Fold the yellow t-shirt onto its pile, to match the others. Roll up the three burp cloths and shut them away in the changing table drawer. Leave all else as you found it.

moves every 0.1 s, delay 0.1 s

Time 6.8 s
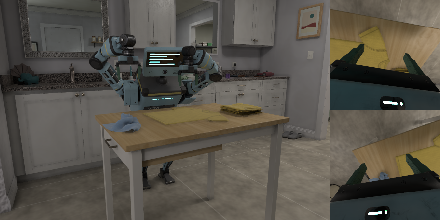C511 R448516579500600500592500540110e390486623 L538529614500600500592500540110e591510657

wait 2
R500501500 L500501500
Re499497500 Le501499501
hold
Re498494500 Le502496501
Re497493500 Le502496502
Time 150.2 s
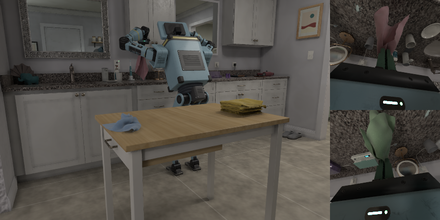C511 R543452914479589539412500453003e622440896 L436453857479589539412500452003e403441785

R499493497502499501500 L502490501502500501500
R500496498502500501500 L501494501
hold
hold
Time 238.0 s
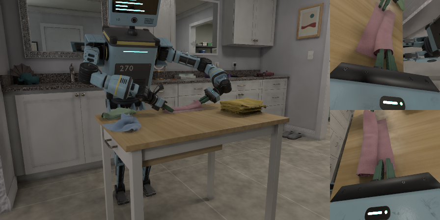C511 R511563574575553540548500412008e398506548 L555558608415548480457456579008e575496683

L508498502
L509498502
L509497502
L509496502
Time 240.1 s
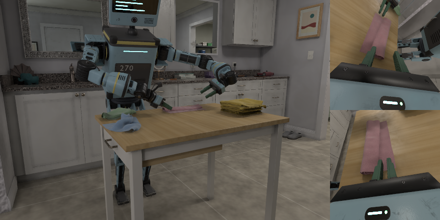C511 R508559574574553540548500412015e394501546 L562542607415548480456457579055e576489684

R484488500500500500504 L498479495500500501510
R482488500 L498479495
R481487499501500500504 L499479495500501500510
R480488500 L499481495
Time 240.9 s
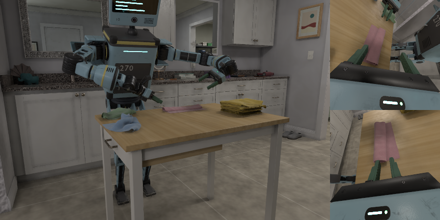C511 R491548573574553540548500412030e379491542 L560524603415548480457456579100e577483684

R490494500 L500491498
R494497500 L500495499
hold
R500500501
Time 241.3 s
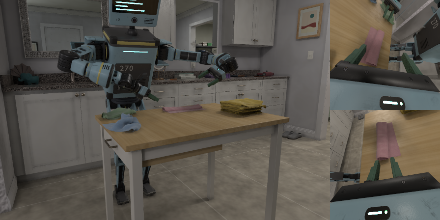C511 R488546573574553540548500412030e376490542 L560522603415548480457456579099e577482684

hold
hold
B500498500
B500495500
B499492500
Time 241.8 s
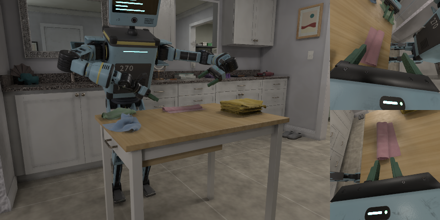C511 R488546573574553540548500412030e375490542 L560522602415548480457456579099e577483683

B499489500
B499485500
B500482500
B500478500
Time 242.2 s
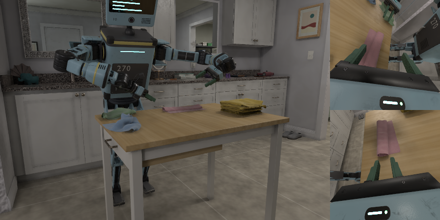C511 R482546570574553540548500412030e369490539 L554522600415548480457456579099e571483680

B499476500
B498473500
B499471500
B499469500
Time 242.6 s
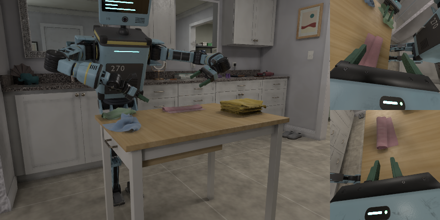C511 R472546565574553540548500412030e359490534 L544522595415548480457456579099e561483675

B499467500
B498465500
B498464500
B499463499
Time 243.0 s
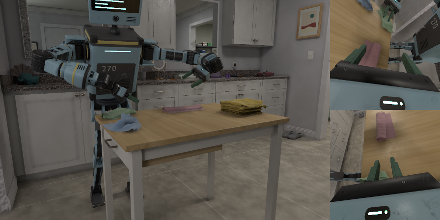C511 R458546558574553540548500412030e345490527 L530522588415548480457456579099e547483669

B499462499
B498462500
B498461501
B499461500
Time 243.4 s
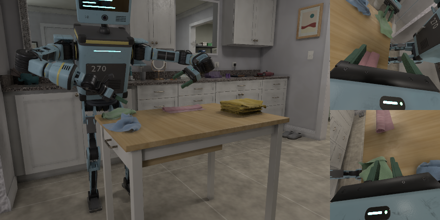C511 R443546551574553540548500412030e330490520 L515522580415548480457456579099e532483661

L501500500 B499461500
B498463500
B498464500
B499465500
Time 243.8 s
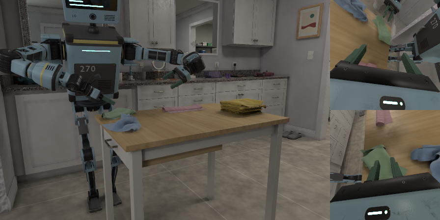C511 R428546543574553540548500412030e315490512 L500522573415548480457456579099e517483654

L500500500 B499467500
B499469500
B499471500
B499473500
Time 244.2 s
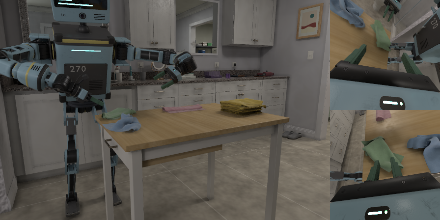C511 R415546537574553540548500412030e303490506 L487522566415548480457456579099e505483647

B499475500
B499478500
B499482500
B499485500
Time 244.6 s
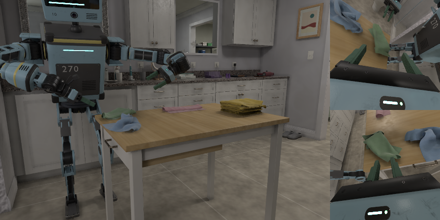C511 R406546533574553540548500412030e294490502 L478522562415548480457456579099e496483643

B499488500
B500491500
B500494499
hold
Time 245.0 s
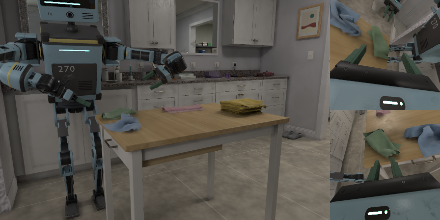C511 R402546531574553540548500412030e290490500 L475522560415548480457456579099e492483641

hold
hold
hold
hold
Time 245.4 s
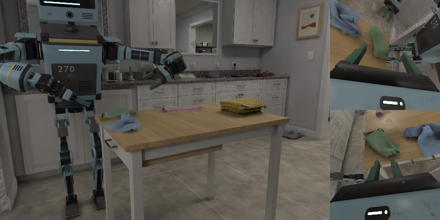C511 R402546531574553540548500412030e290490500 L475522560415548480457456579099e492483641

L505501502499495498504
L512502506498489497500
L517503509498486496500
L519504510498486496500
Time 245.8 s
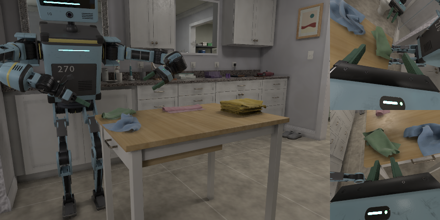C511 R402546531574553540548500412030e290490500 L479523562420551468445460573103e492481649

L521504510497485496500
L523504511497484496500
L524504513497484496500
L525504514497484495500
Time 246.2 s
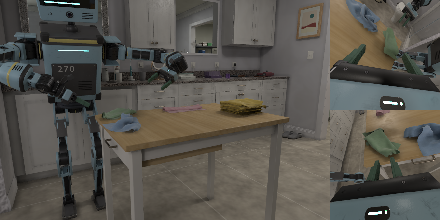C511 R402546531574553540548500412030e290490500 L489525567433554449427467560103e490478662

L525504514497485495500
L524505515498485496500
L523506514498485496500
L521505513497485496505
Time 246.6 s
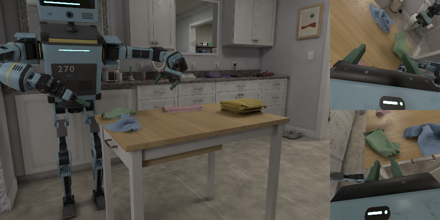C511 R402546531574553540548500412030e290490500 L499527574451556433413474542103e486474673

L520505512497486496500
L518506512498487496496
L515507511498487496500
L513507510498487496500
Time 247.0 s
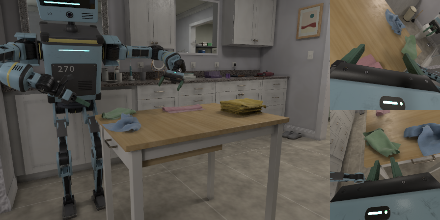C511 R402546531574553540548500412030e290490500 L507529579469556423405481524105e483470680

L512507511498488496500
L512509512498488497500
L511510512498488497500
L511511512498488497500
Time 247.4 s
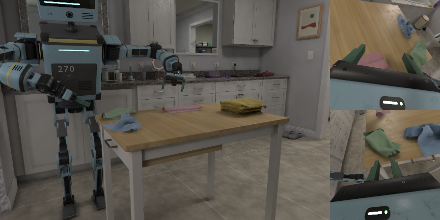C511 R402546531574553540548500412030e290490500 L512533584487554417401487506105e479468686

L511511512498488496500
L510511512498488496500
L509511513498488497500
L509512513498488497503
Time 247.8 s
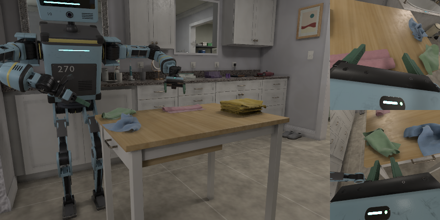C511 R402546531574553540548500412030e290490500 L517538590506552415401492488105e475471692

L508512513498489497500
L508513513498490497500
L508512512498490497500
L507511511498490497500
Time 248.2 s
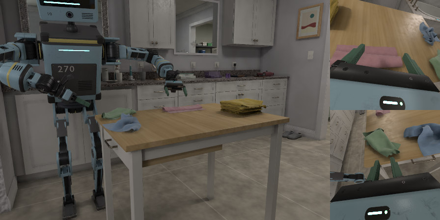C511 R402546531574553540548500412030e290490500 L521543595522549415404496473108e471478697

L507511511499491497500
L506510510499491498500
L505508509499492498500
L504507508499493498500
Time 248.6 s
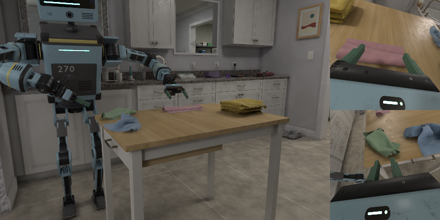C511 R402546531574553540548500412030e290490500 L523548600535546418408498460108e466485700

L504506506499493498500
L503504504499494498500
L502502503
hold
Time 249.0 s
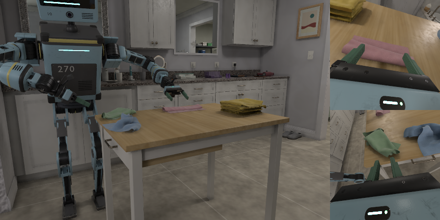C511 R402546531574553540548500412030e290490500 L524550602542544421412500453108e463489702

hold
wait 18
Le501498499
Le502497499
Le502497499
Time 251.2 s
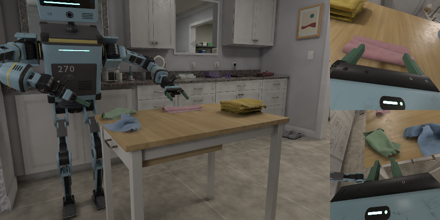C511 R402546531574553540548500412030e290490500 L524550602542544421412500453108e463489702

Le503495499
Le499502500
Le499502500
Le499501500
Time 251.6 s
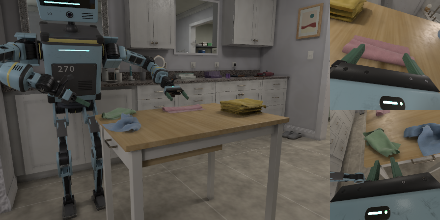C511 R402546531574553540548500412030e290490500 L524550602542544421412500453108e463489702

L500500501500499500500e500500500
Le500500500
L500501500e524461485
Le529454481
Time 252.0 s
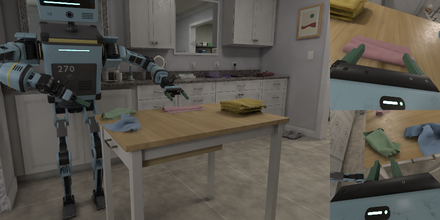C511 R402546531574553540548500412030e290490500 L526550604545546424413502450108e464487702

Le529456479
Re500500499 Le526461478
Le522468479
Le516478483
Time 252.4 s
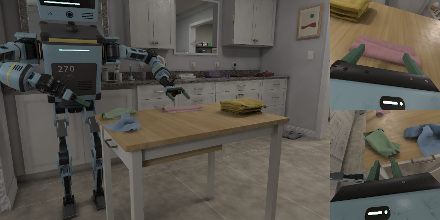C511 R402547531574553540548500412030e290490500 L525550603544545422413502452108e472475696

Le508487489
Le506491492
Le505492493
Le505492493
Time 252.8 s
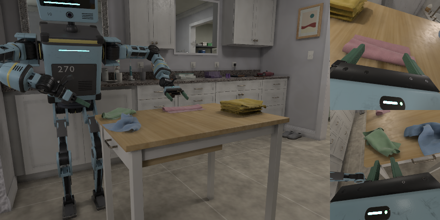C511 R402546531575553540548500412030e290490500 L524549602543544421412500452108e475470692

Le504493494
Le504493494
Le504493494
Le504493493
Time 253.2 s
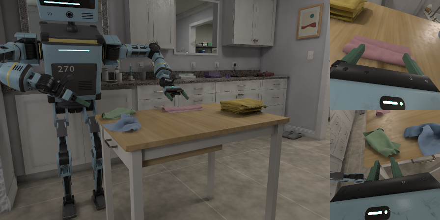C511 R402546531575553540548500412030e290490500 L524550602543544421412500452108e477467689

L500503499
L501508498499501500500
L503511497498500499500
L503516498498500499500
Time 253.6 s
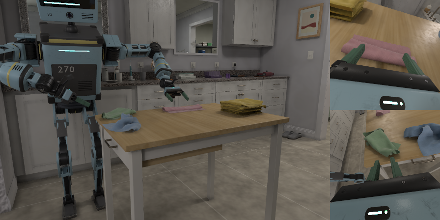C511 R402546531574553540548500412030e290490500 L525553601543543420412500453108e479468686

L503516497
L503515496499500499500
L503512495
L503508495
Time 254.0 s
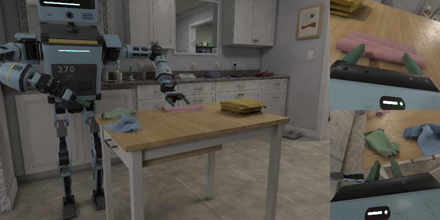C511 R402546531574553540548500412030e290490500 L526559599543541420412500453108e482473682

L504504494
L505501493
L505500490
L505501488
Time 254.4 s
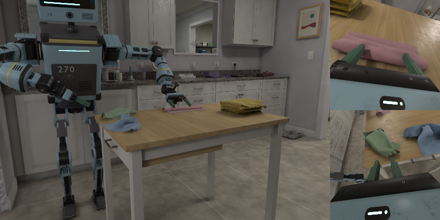C511 R402546531574553540548500412030e290490500 L528560596543541420412500453108e483475680

L506501487
L507500487499500500500
L507499487
L507500487
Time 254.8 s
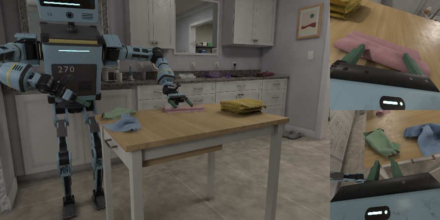C511 R402546531574553540548500412030e290490500 L531560591543540419412500453108e484477677

L506500487
L506500489
L506500491
L504500492499500499500
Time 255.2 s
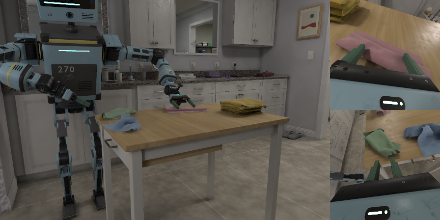C511 R402546531574553540548500412030e290490500 L534560586543540419412500453108e485480674

L503500495
L501500498
hold
hold
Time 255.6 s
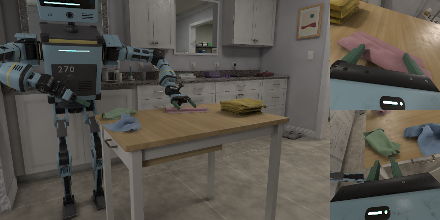C511 R402546531574553540548500412030e290490500 L535560584543539419412500453108e486480673

hold
L501495500502500501497
L500489500503500502506
L499484500504500502500
L500483501504500502497
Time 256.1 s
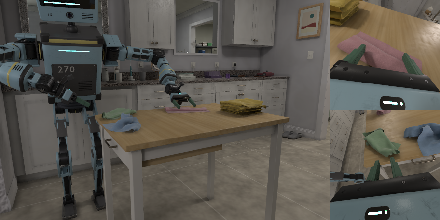C511 R402546531574553540548500412030e290490500 L535557584543542420412500453104e485477675

L501484501505500503500
L500486501505500502497
L499488501505503499500
L498491501505506497500
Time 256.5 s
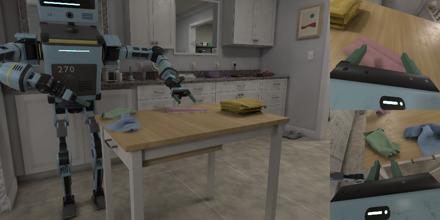C511 R402546531574553540548500412030e290490500 L535550585541550423411502454098e483473679

L499494500503505498500
hold
hold
Re500500501 Le502496497
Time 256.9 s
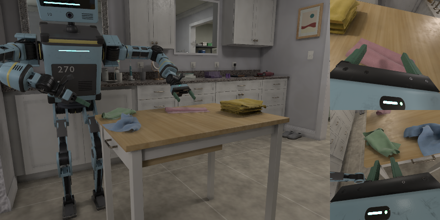C511 R402546531574553540548500412030e290490500 L534548585538551423409505458098e483473680

hold
hold
hold
Re500501500 Le501496497
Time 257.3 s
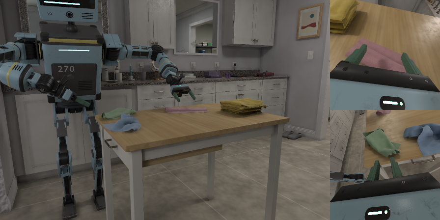C511 R402546531574553540548500412030e290490500 L534548585538551423409505458098e483472679

hold
hold
hold
Re501500500 Le502496497
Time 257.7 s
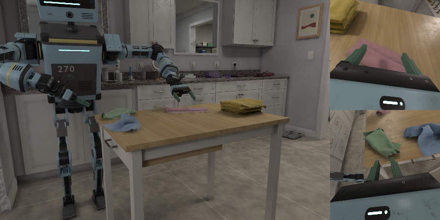C511 R402546531574553540548500412030e290490500 L534548585538551423409505458098e484471678

hold
L500501500501500500497
L500497499502504497507e500494498
L499495501505509493500e501490497
